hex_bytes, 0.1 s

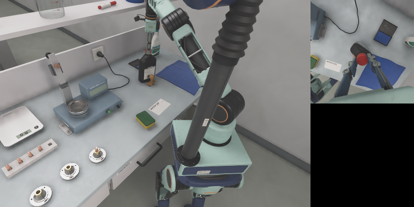R 7 515 1072, 0 100 2, -1 -2 100, 38. Camera 743, 6 67 74, 100 -9 0

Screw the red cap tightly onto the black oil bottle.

8008017C08037FD7F78D1
